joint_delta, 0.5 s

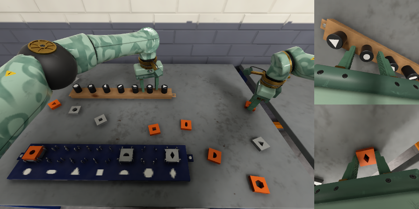R joints 103 58 -107 79 -113 91 -62, 547 -419 16, 0 -1 -100, 83 -55 0, 39. L joints 104 0 -109 46 135 -95 87, 621 35 48, 0 -1 -100, -25 97 -1, 53. Torso joints 272. Base. Head 0 49. Camera 172 0 444, 66 0 -75, 0 -100 0

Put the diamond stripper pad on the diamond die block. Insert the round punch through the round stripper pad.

R500500500499500500499491 L500500500500500500500469 B500500500 E501500
